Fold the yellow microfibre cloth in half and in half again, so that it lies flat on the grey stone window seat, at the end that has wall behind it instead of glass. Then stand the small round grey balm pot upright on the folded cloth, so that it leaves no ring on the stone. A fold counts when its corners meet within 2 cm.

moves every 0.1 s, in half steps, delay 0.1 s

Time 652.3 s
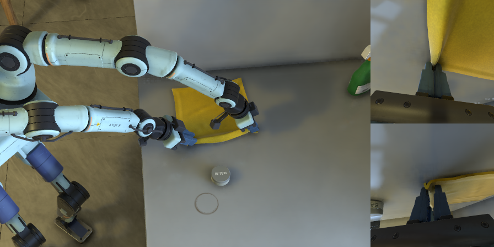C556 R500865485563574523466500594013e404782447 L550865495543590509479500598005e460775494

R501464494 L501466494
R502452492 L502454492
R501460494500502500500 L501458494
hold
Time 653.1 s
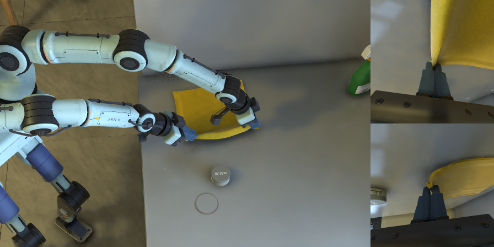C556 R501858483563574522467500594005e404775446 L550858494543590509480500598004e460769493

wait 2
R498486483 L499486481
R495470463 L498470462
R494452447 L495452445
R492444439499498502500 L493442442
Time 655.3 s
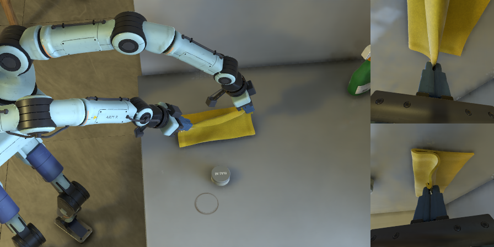C556 R497851489559575531453500588005e405769441 L546852505538592508480500598004e459760500

hold
hold
hold
hold
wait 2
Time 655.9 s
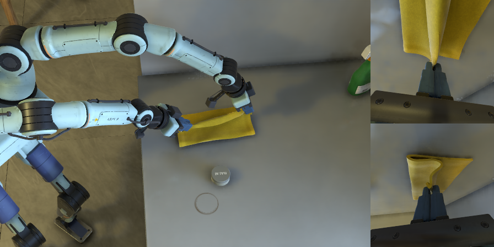C556 R497854490559575532452500588005e405772442 L546855506538592508480500598004e459762501

R500500500
hold
hold
hold
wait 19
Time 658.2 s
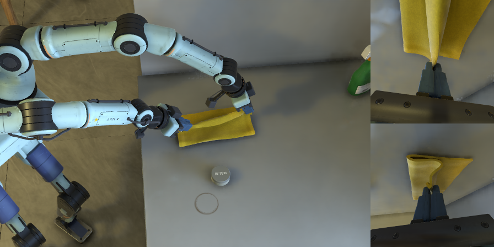C556 R497854490559575532452500588005e405772442 L546855506538592508480500598004e459762501

hold
hold
hold
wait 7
R510504507500504500500 L509502505499500497500
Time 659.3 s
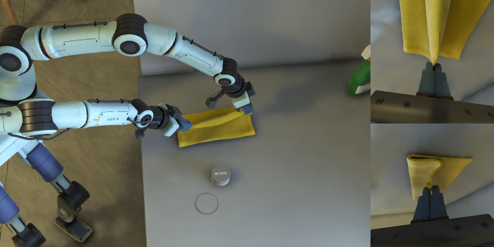C556 R497854490559575532452500588005e405772442 L546855506538592508480500598004e459762501

R517506516500508500500 L515506510500500496500
R516514525 L517514516
R512520529 L512522520
R504526531501502498500 L507528522
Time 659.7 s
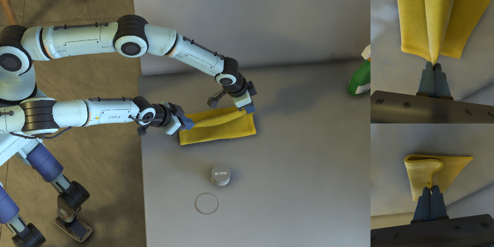C556 R499855493559575530455500589005e405776445 L548856508539592508480500598004e460764502

R499528531502500496500 L502528522
R496528529503500495500 L499528520
R493524526504500493513 L495524518501500498515
R493514521 L497514514501500498514
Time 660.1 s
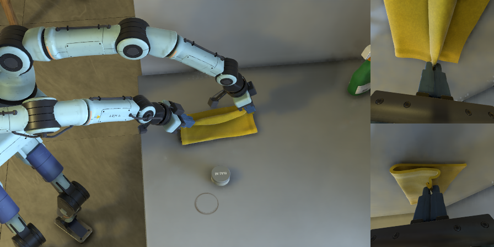C556 R499860497561573531455500589005e404781449 L548860511539592508479500598007e460768503

R496504516502500496521 L496506512500500500515
R498498512 L496498512
R497494514500500500503 L496494512500500500515
R497490519499500502500 L495490518
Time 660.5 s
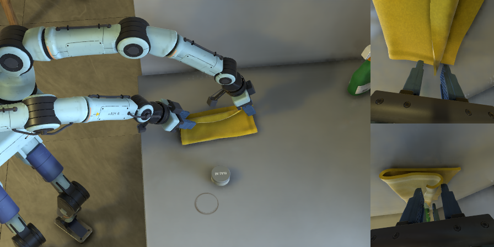C556 R498861500562572531455500589037e403782452 L547861513540591508479500598038e460769505

R494484524497500505505 L497484523500500500505
R494476524 L496474525
R493468521497500505504 L493466521500500500504
R491458513 L491456513
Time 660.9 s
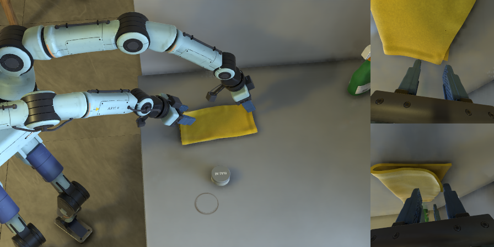C556 R497858504561573531455500589046e403781454 L547859516540591508479500598047e460766507

R490450506499500502504 L490450506500500500504
R488444496 L488446498
R487444491 L487446491
R490458493 L490460493
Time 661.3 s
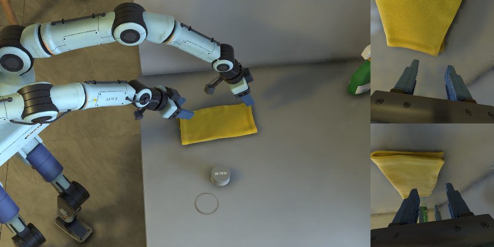C556 R496850505560574530455500589050e403773454 L545851517540591508479500598051e458759508

L494476494
hold
hold
hold
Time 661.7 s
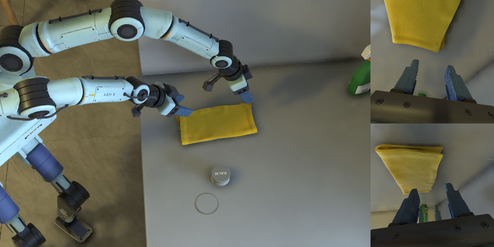C556 R495846504560574530455500589050e402767453 L544847516540591508479500598051e457754507

R487494482499504502505 L481500490496486503504
R474488463499508506504 L461500479493472505503
R463484446498510508500 L444498470489458508500
R457482436499512511500 L437498469489454508500
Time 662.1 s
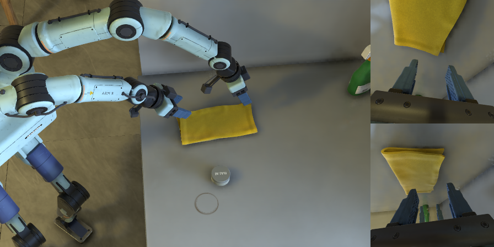C556 R493845501560575529457500590054e402763453 L541847514537592509472502596054e457752505

R456484433499514511500 L435498469487450507500
R454484434499514511504 L435498469489450508504
R452484433499514511500 L436498470489450508500
R451482431499514511500 L437498469488452509500
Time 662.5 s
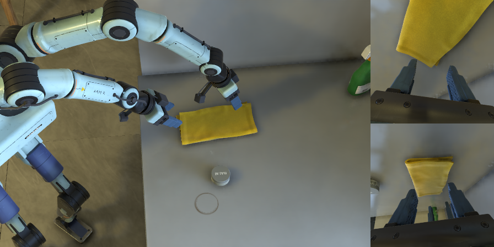C556 R486843491557578524464498593058e399751451 L531847510531594512447506585058e454745499

R452482429498514512500 L437500469488452509500
R451484426498514512504 L437500469486452509505
R448484424498516512500 L438500471486450509500
R445484421498516512503 L440500472487450507500
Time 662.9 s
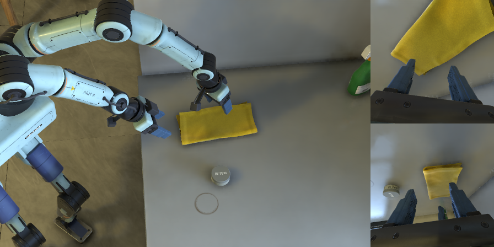C556 R478840480554582519471497596062e396741448 L521847505523596513426508567063e452740493

R443484420498516512500 L442498473489452508500
R441484416497518514503 L443500474488452509505
R437486410497518514500 L445500475488452509500
R433486405496520516500 L448500479488452509503
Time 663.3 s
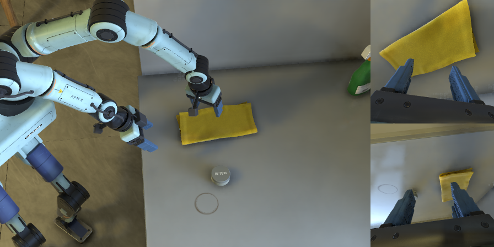C556 R469837467550586513480496598068e392733443 L511846500515598512411509545068e449737489

R430486399498520517500e469454440 L453500482489452508500
R424486391498522517500e466456432 L457502484489452508500
R421488385497522519500e465458426 L461510488487452507500
R419490384497524519505 L465518488487454507500
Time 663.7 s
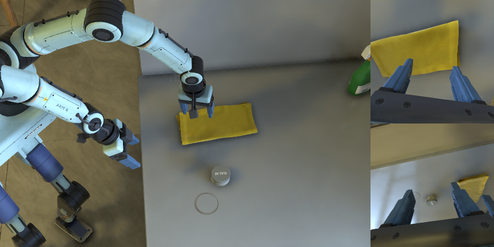C556 R457835451543590507492496600068e387725435 L504847498509599509402507519071e448734487

R421490385497524519500 L468528492489458508500
R424492389497522519497 L472536494489462508500
R427494395498520517500 L476542494492466507500
R429494400498520517500 L481544497493470505500
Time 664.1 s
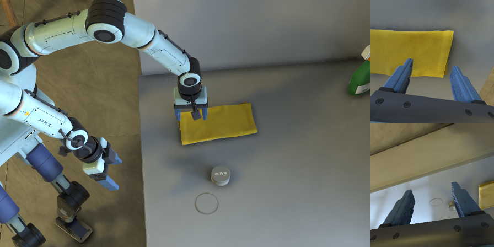C556 R445833433535594501505498600070e381719425 L499851496503600504400503496071e448735488

R432496407497520514500 L486544497494476503500
R441496416497518514500 L491540500494480503500
R457498441 L496528500496486503500
L497516501
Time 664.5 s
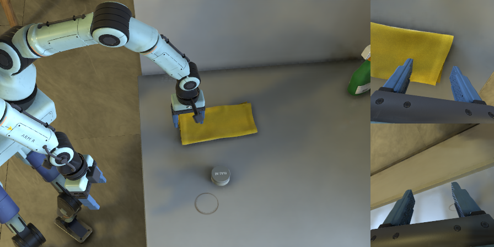C556 R435832418527596496515500599070e375716416 L497858496500600501402501482071e451739488

R491500486
hold
hold
hold
L500502500500500500480
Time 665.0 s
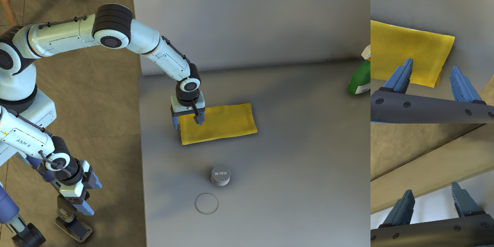C556 R433832415526597495517500599070e373715413 L497859496500600500402500479071e451741488

L500508500
L500512500498500499460
L500516500
L500516500
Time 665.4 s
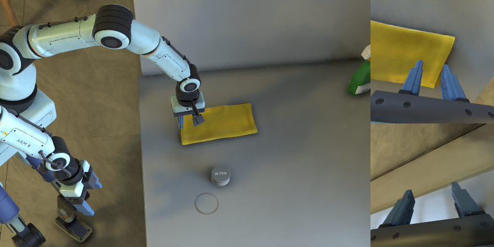C556 R433832415526597495517500599070e373715413 L496860496500600500402500480030e452741488

L500516500
L500514500
L500514500
L500516500
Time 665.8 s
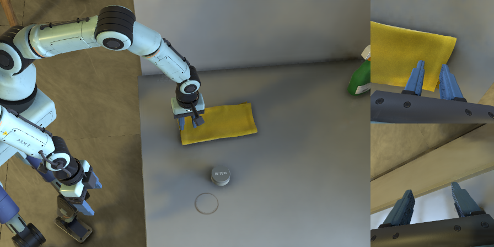C556 R433832415526597495517500599070e373715413 L497862496500600500402500480031e453743489

L500516500
L500516500
L500516500
L500516500
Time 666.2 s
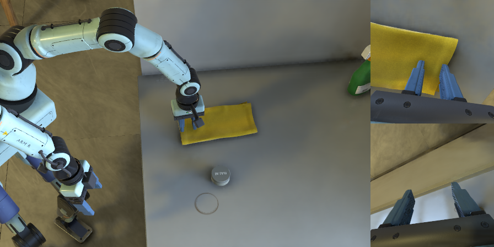C556 R433832415526597495517500599070e373715413 L497865496500600499402500480031e453745489

L502516501
L500514500
L500500500500500500490
L500498500500500500490
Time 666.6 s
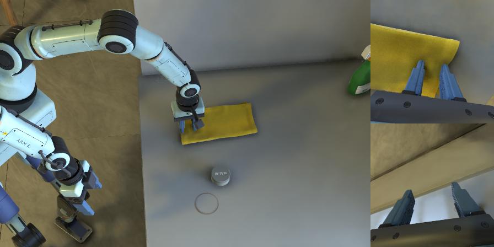C556 R433832415526597495517500599070e373715413 L497866496500600499402500480030e454746489

hold
hold
hold
hold
L500502500500502500493
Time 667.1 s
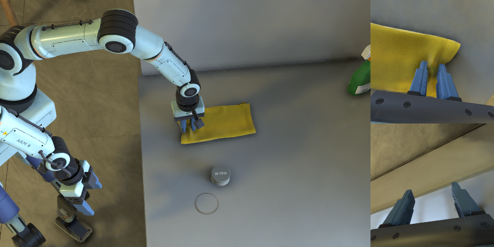C556 R433832415526597495517500599070e373715413 L497866496500600499402500480021e454746489

L500502500500502500490
L498502499500500500494
L498502499500500500494
L498502499500500500495
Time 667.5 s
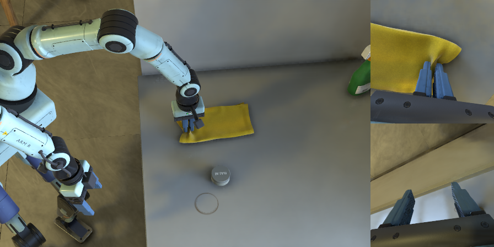C556 R433832415526597495517500599070e373715413 L497866496501600499402501480010e454746489

hold
hold
L498500499
L498492499
L496482500
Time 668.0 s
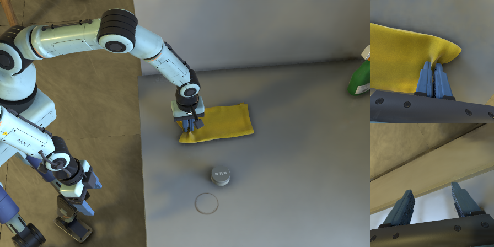C556 R433832415526597495517500599070e373715413 L497866496501600500402501480008e454746489

L494466499
L491454500
L492460498
hold
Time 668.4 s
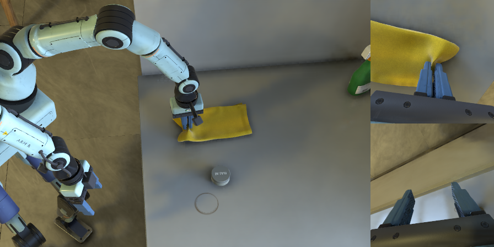C556 R433832415526597495517500599070e373715413 L496860496501600499402501480008e452742489

hold
hold
hold
hold
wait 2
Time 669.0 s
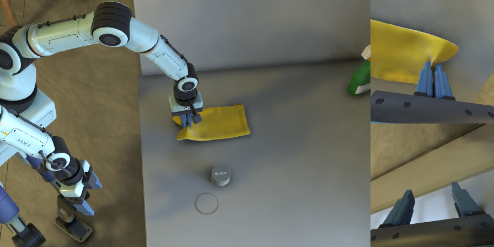C556 R433832415526597495517500599070e373715413 L495859496501600500402501480008e451740489

L488476498
L475452496501500503500
L467428494
L468418492
L488424498
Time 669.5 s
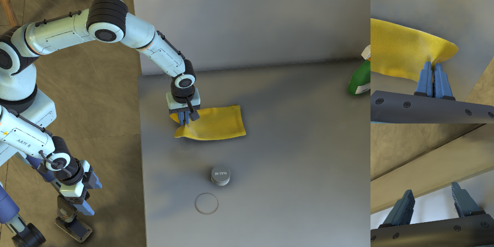C556 R433832415526597495517500599070e373715413 L493853495500600500402500480008e448734488

L514438503
L543468509500500504500
L565492514499500506500
L575516517499500511500
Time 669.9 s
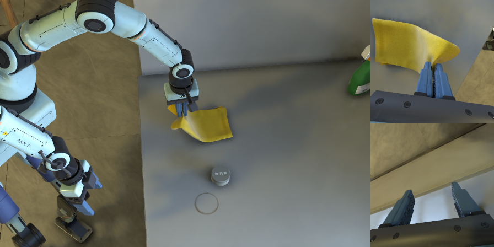C556 R433832415526597495517500599070e373715413 L493842495499600500402499480008e444728489

L577528517498500512500
L574534515498500512500
L565534514496500512500
L544524510
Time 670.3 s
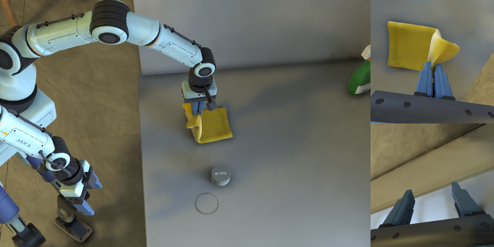C556 R433832415526597495517500599070e373715413 L505845498493600499402493480008e451740489

L524514506
hold
hold
hold
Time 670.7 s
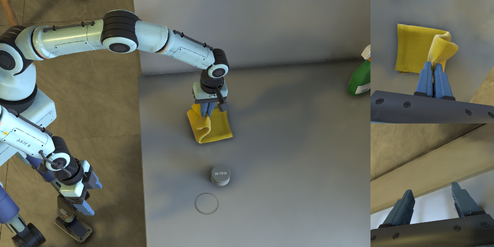C556 R433832415526597495517500599070e373715413 L510849499490599498403489480008e455748490

hold
hold
L509510500499498506500
L519520503499498511500
L527532505498498512500
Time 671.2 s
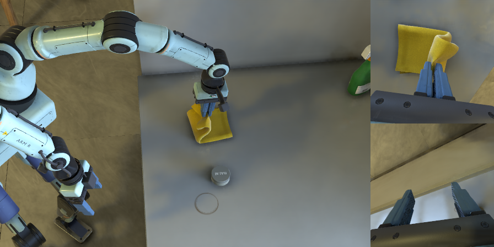C556 R433832415526597495517500599070e373715413 L511849499489599498403488480008e455749491

L528538506499500511500
L527540505498500508500
L523540503
L519538503
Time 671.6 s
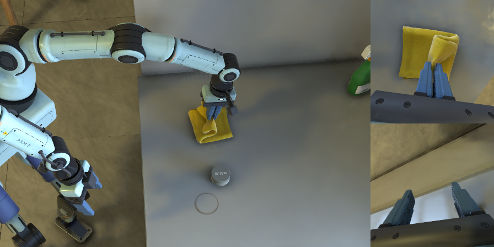C556 R433832415526597495517500599070e373715413 L515855500483598497404482480008e459761493

L516534504
L510524503
L506514501500500500514
L506506501500500500510
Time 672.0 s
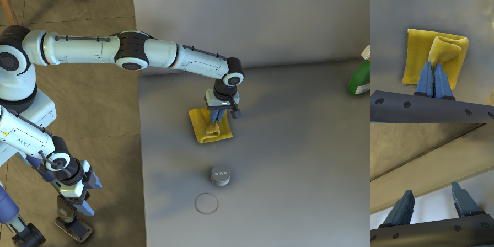C556 R433832415526597495517500599070e373715413 L518860500482598497404482480008e460771495

L506500501500500500519
L510498503
L516494504501500498500
L524492506503498490500
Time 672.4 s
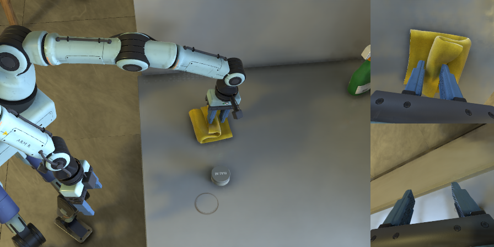C556 R433832415526597495517500599070e373715413 L519860500482598497404482480030e460773495

L532490508505500482500
L541488508504500475500
L547486509505500473500
L555486511506500472500
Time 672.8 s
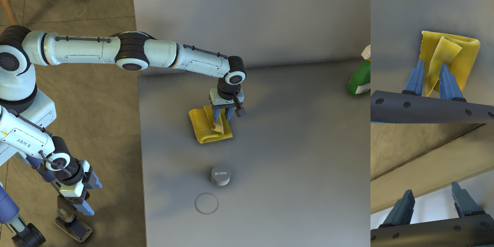C556 R433832415526597495517500599070e373715413 L524858501491600499403491479030e460772495

L558484511506500472505
L552480505504500475500
L538478498504500480500
L511480479501500489500
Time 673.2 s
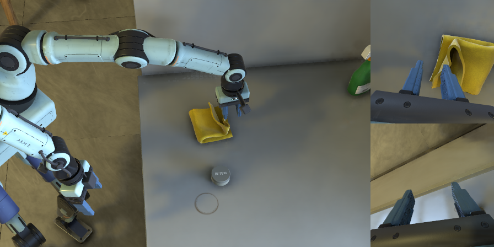C556 R433832415526597495517500599070e373715413 L532856503506600501402506479035e460769495

L486486463500500500500
L467490448498500508500
L456496442498500512503
L453508443498500512500
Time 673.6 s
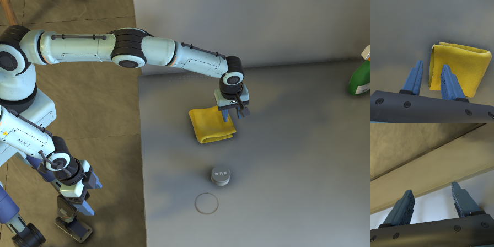C556 R433832415526597495517500599070e373715413 L531853497506600501402507479035e459764491

L457520450498500512500
L465534463
L477544476
L486546488
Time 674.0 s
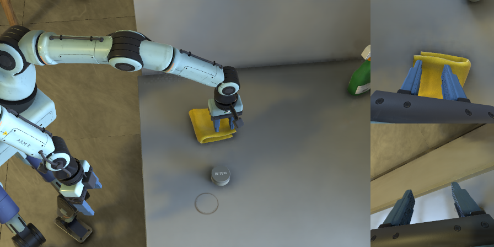C556 R433832415526597495517500599070e373715413 L524857490501600500402501479038e458762487

L492540494499500502500
L496516498
L498488499500500500505
L503460499500500500500
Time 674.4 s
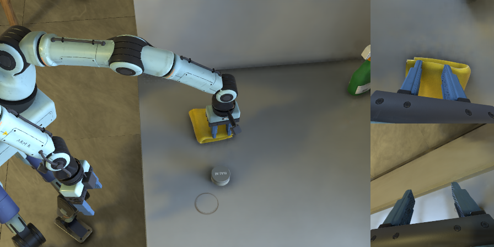C556 R433832415526597495517500599070e373715413 L523862489500600500402500479038e459765486

L503442499500500500512
L506434501500500500500
L510430503501500498510
L518430505500500496500
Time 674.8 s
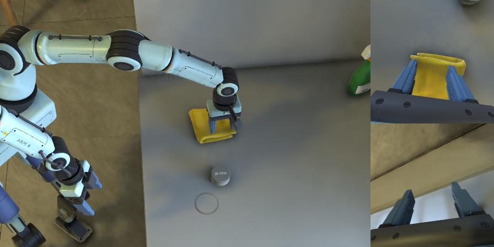C556 R433832415526597495517500599070e373715413 L523853488500600500402500479065e458760486

L520434504501500494500
L519452503
hold
hold
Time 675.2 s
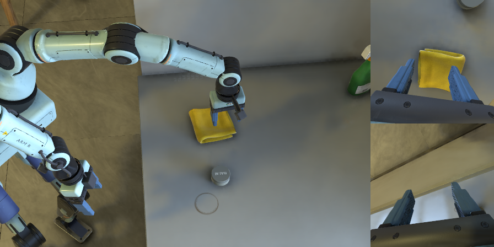C556 R433832415526597495517500599070e373715413 L526844489503600500402503479065e456755486

hold
hold
L497500485503512499504
L496500469504526500507
L493500453505538498500
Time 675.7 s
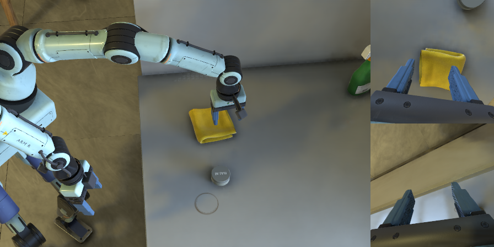C556 R433832415526597495517500599070e373715413 L527843489503600501402503480069e456754486

L493500449507544499503
L493500446507546499500
L494500444507546499504
L493500442507546499500
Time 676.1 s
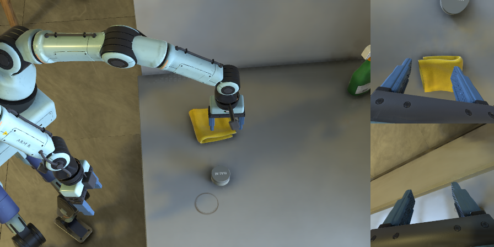C556 R433832415526597495517500599070e373715413 L526843482504600503400504502075e455753482

L493500442506546501504
L491500441507546499500
L491500441507546499503
L491500436507546499500
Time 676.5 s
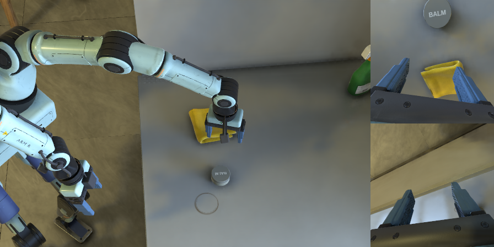C556 R433832415526597495517500599070e373715413 L524843472505600506404503527083e454753477

L491502436507546499500
L491514432507546499500
L491526432507546499500
L491542432507544499500
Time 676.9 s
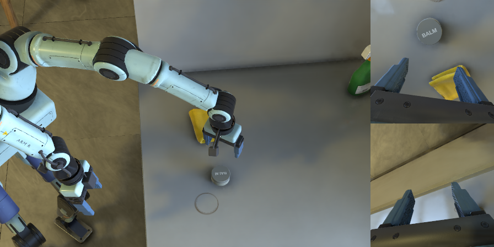C556 R433832415526597495517500599070e373715413 L523844462508599508414502551086e452754472

L492548439504538500500
L495538454503526499500
hold
hold
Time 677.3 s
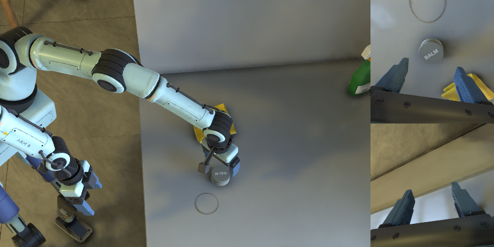C556 R433832415526597495517500599070e373715413 L521850453510599510427500568086e452759467

L499502497500502500500
hold
hold
L501522503502502501500
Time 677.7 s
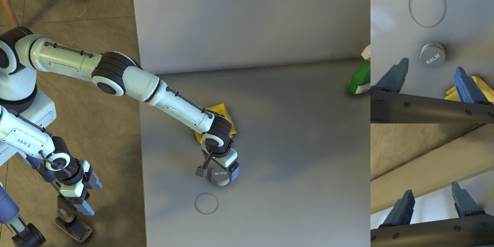C556 R433832415526597495517500599070e373715413 L521851451510599510428501570086e451760467

L503544504502502501503
L501560503
L502562501500502500493
L500556500
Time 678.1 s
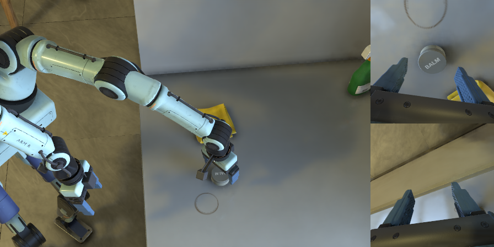C556 R433832415526597495517500599070e373715413 L522857452509599510429499571089e452765467

L500546500500500500493
L500532500
L500520500
hold
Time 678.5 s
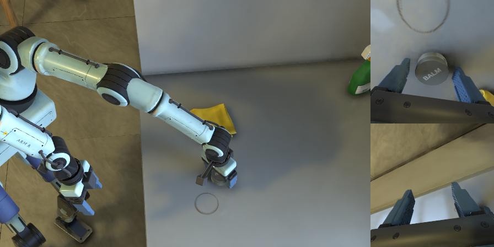C556 R433832415526597495517500599070e373715413 L522864452509599510429499571080e453771467

hold
hold
L500500500500500500460
L500500500500500500460
